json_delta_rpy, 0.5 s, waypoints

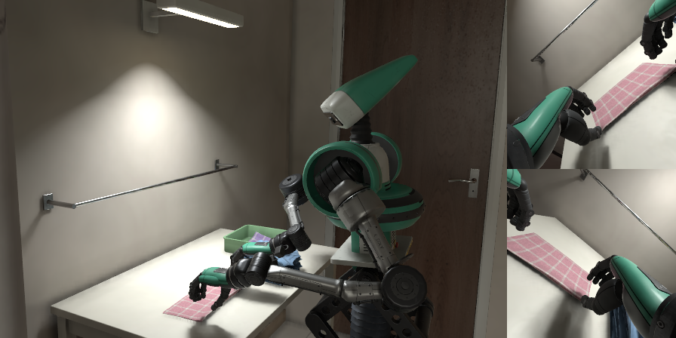R 348 131 878, 41 5 -91, 91 8 41, 32, tips 15 23 124, 21 70 125, 4 70 125, -12 71 121, -28 72 109. L 348 330 877, 40 -8 -91, -90 17 -41, 32, tips 15 -23 125, 21 -70 125, 4 -70 125, -12 -70 122, -28 -73 109. Base. Camera -242 1321 1414, 42 -90 -15, -91 -42 1

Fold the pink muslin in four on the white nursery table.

{"right": {"position": {"x": 43.5, "y": 18.1, "z": 23.2}, "rotation": {"roll": -11.9, "pitch": 11.0, "yaw": 28.1}, "thumb": {"thumb_x": -0.1, "thumb_y": -0.5, "thumb_z": 0.3}, "index": {"index_x": 0.0, "index_y": 0.1, "index_z": 0.0}, "ring": {"ring_x": 0.0, "ring_y": -0.6, "ring_z": -0.2}, "little": {"little_x": 0.0, "little_y": -0.2, "little_z": -0.1}}, "left": {"position": {"x": 9.1, "y": -15.4, "z": 19.8}, "rotation": {"roll": 14.1, "pitch": 5.4, "yaw": -26.3}, "thumb": {"thumb_x": -0.1, "thumb_y": 0.7, "thumb_z": 0.0}, "index": {"index_x": 0.0, "index_y": -0.5, "index_z": -0.2}, "middle": {"middle_x": 0.2, "middle_y": -0.1, "middle_z": -0.3}, "ring": {"ring_x": -0.4, "ring_y": -0.3, "ring_z": 0.2}, "little": {"little_x": 0.1, "little_y": 0.1, "little_z": -0.4}}}
